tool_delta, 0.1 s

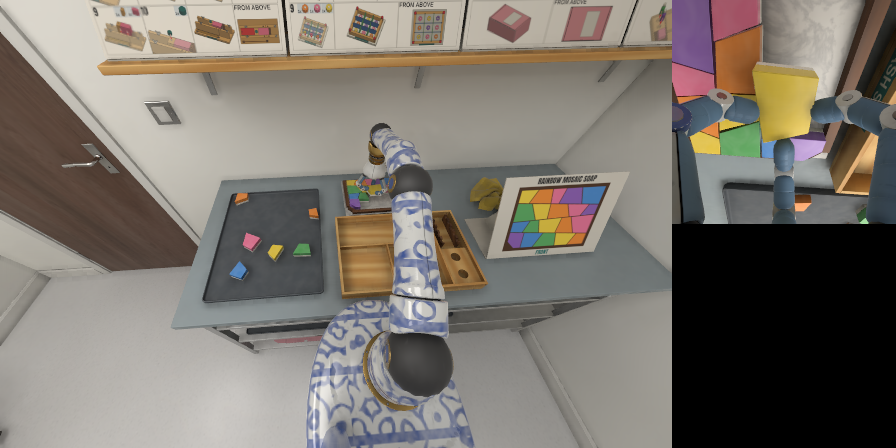R 148 665 694, 0 100 0, -32 0 -95, 38, tips 0 -30 133, 26 16 134, -17 10 129. Base. Camera 745, 0 79 61, 100 0 0

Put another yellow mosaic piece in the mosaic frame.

R498500500500500500485t500509495i493489496m500500500 B500493500
